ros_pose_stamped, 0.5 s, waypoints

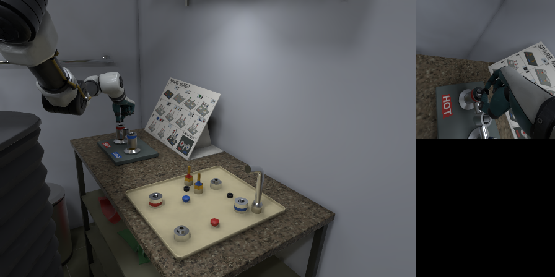R 691 -160 116, 6 -1 -100, 99 -9 7, 6, tips 17 31 106, 18 60 108, 6 45 63, -10 43 56, -22 42 51. Base. Camera -504 -504 512, 93 -2 -36, -1 -100 5
pose: {position: {x: 0.6908, y: -0.1602, z: 0.1156}, orientation: {x: 0.736, y: 0.676, z: 0.022, w: 0.024}}
gripper: {position: 0.0061}
thumb: {thumb_x: 0.0173, thumb_y: 0.0314, thumb_z: 0.1064}
index: {index_x: 0.0180, index_y: 0.0603, index_z: 0.1082}
middle: {middle_x: 0.0064, middle_y: 0.0447, middle_z: 0.0625}
ring: {ring_x: -0.0099, ring_y: 0.0428, ring_z: 0.0559}
little: {little_x: -0.0218, little_y: 0.0418, little_z: 0.0511}
base: {forward: 0.0000, left: 0.0000, turn_left: 0.000}

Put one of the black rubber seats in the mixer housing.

pose: {position: {x: 0.6903, y: -0.1563, z: 0.1071}, orientation: {x: 0.736, y: 0.676, z: 0.022, w: 0.024}}
gripper: {position: 0.0000}
thumb: {thumb_x: 0.0161, thumb_y: 0.0336, thumb_z: 0.1044}
index: {index_x: 0.0190, index_y: 0.0532, index_z: 0.1049}
middle: {middle_x: 0.0064, middle_y: 0.0447, middle_z: 0.0624}
ring: {ring_x: -0.0100, ring_y: 0.0431, ring_z: 0.0556}
little: {little_x: -0.0215, little_y: 0.0418, little_z: 0.0512}
